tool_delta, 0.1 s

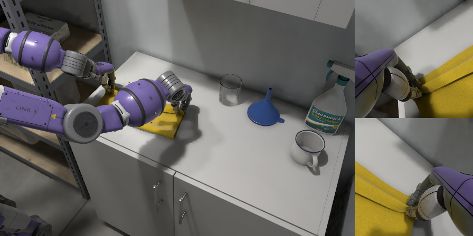R 3 835 810, 0 100 0, 36 0 93, 1, tips 15 38 125, 21 54 125, 4 53 126, -12 47 121. L -250 836 917, 6 100 5, -43 7 -90, 0, tips 15 -39 125, 21 -54 126, 4 -53 125, -12 -47 122. Camera 872, 0 74 67, 100 0 0

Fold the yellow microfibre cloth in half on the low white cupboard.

R500501501500500500499t501514496i500493498m500496498r500500501 L500499501501500500499t501484495i499509497m500503498r500499500
